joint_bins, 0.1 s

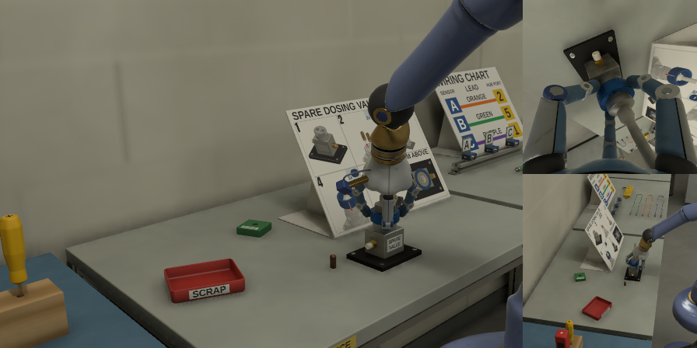R joints 42 2 14 129 -31 33 64, 378 -247 86, 16 -39 -91, 34 -84 42, 48, tips 0 -25 144, 31 17 146, -31 18 146. Torso joints 456. Camera 57 733 443, 50 -83 -25, -86 -51 -4

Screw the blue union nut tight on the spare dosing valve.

119 139 127 115 125 150 172 60 128 128 128 128 128 128 128 128 128 128
